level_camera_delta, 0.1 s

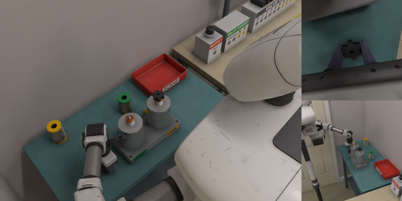R -210 1076 557, 0 100 0, 65 0 -76, 40. Base. Camera 1091, -3 78 63, 100 4 0

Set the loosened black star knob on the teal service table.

R500502500500500500490
